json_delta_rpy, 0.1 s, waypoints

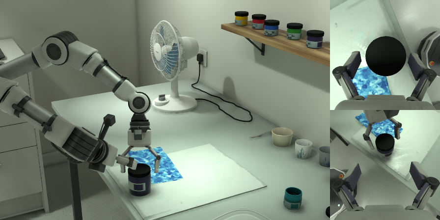R 700 12 171, 7 79 -61, 100 -8 0, 96. L 711 138 71, 13 -39 -91, -96 -30 0, 93. Camera 1233 -1062 806, -32 87 -37, 94 33 -2

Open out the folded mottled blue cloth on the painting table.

{"right": {"position": {"x": -0.8, "y": 0.1, "z": 0.6}, "rotation": {"roll": -0.2, "pitch": -0.1, "yaw": -0.2}}, "left": {"position": {"x": -4.1, "y": 18.0, "z": 30.6}, "rotation": {"roll": 0.4, "pitch": 0.4, "yaw": 0.0}}}
